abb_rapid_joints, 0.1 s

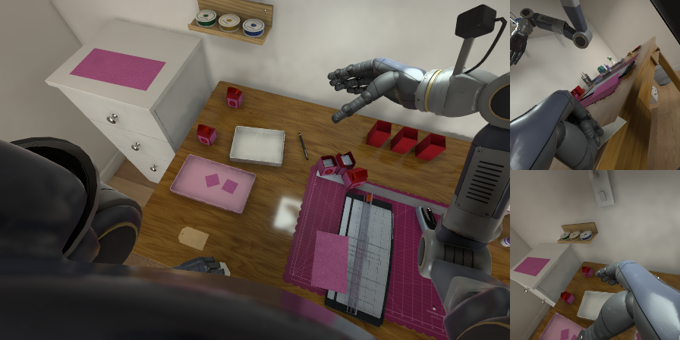R joints 26 45 -31 112 64 -91 56, 449 -21 1158, -22 78 -58, 98 19 -11, 96, tips 15 -12 123, 21 106 124, 4 106 125, -13 107 122, -28 104 102. L joints -8 -56 19 85 112 -75 -145, 83 121 760, 30 -52 -80, -40 69 -60, 0, tips 21 -44 80, 18 -47 124, 6 -44 74, -10 -40 66, -22 -39 60. Torso joints 630. Camera 92 21 1471, 44 15 -89, 32 -95 0
T_ROB_R: MoveAbsJ [26.2,44.8,-31.4,111.7,64.1,-90.8,55.8], vmax, fine, tool0;
T_ROB_R: g_MoveTo 96.0;
T_ROB_R: Set_thumb [14.9,-11.9,123.1];
T_ROB_R: Set_index [21.1,105.6,124.2];
T_ROB_R: Set_middle [3.9,106.2,125.3];
T_ROB_R: Set_ring [-12.5,106.7,121.6];
T_ROB_R: Set_little [-28.1,104.4,102.2];
T_ROB_L: MoveAbsJ [-8.0,-55.8,19.0,84.6,111.9,-75.5,-145.1], vmax, fine, tool0;
T_ROB_L: g_MoveTo 0.0;
T_ROB_L: Set_thumb [21.1,-44.1,80.2];
T_ROB_L: Set_index [17.7,-47.1,124.3];
T_ROB_L: Set_middle [5.9,-43.6,74.3];
T_ROB_L: Set_ring [-10.1,-40.3,66.5];
T_ROB_L: Set_little [-22.5,-39.0,59.9];
Set_torso [629.5];

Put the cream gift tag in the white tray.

T_ROB_R: MoveAbsJ [26.2,44.9,-31.4,111.8,64.1,-90.8,55.8], vmax, fine, tool0;
T_ROB_L: MoveAbsJ [-8.1,-55.7,19.0,84.2,111.7,-75.4,-145.1], vmax, fine, tool0;
T_ROB_L: Set_thumb [21.1,-44.1,80.0];
T_ROB_L: Set_index [16.7,-48.1,124.3];
T_ROB_L: Set_middle [5.9,-43.6,74.2];
T_ROB_L: Set_ring [-10.0,-40.3,66.4];
T_ROB_L: Set_little [-22.6,-39.0,60.0];
